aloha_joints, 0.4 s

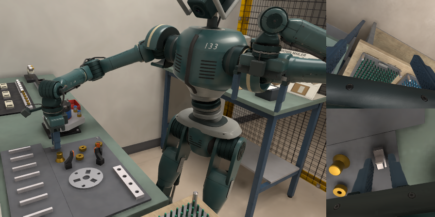R joints 57 45 -59 81 -114 91 46, 519 -302 28, 0 0 -100, -28 -96 0, 26. L joints 131 80 -94 137 -57 109 -118, 253 291 302, 0 0 -100, 0 100 0, 110. Torso joints 468. Base. Camera 934 519 536, -72 -58 -38, -64 76 6
[2.289, 1.396, -1.641, 2.386, -1.001, 1.899, -2.057, 1.00, 0.986, 0.782, -1.038, 1.417, -1.984, 1.597, 0.800, 0.24, 0.468, 0.000, 0.000, 0.000]

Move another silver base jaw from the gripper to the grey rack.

[2.290, 1.395, -1.641, 2.386, -1.001, 1.898, -2.056, 1.00, 1.051, 0.819, -1.012, 1.478, -1.933, 1.692, 0.782, 0.24, 0.468, 0.000, 0.000, 0.000]
